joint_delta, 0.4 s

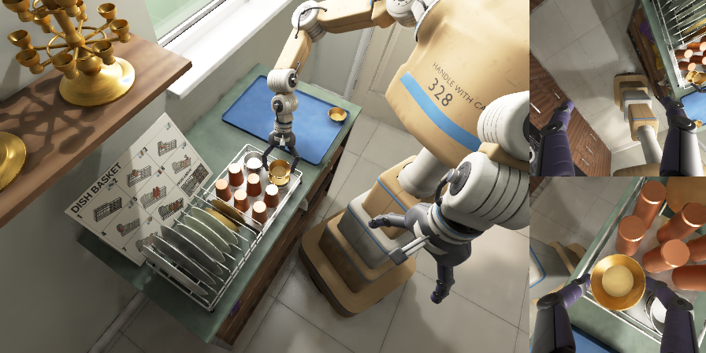R joints 37 58 -71 94 -38 -12 143, 368 -300 947, 27 37 -89, 81 -59 -1, 71, tips 0 -45 146, 0 43 146. L joints 130 6 -120 71 -82 45 -123, 440 172 1338, 0 0 -100, 0 -100 0, 126, tips 0 75 146, 0 -74 147. Torso joints 733. Base. Camera 728 179 1848, -28 -45 -85, -86 52 1

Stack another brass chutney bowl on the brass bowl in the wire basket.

R470463490436543512455485t500505500i500493499 B500500500
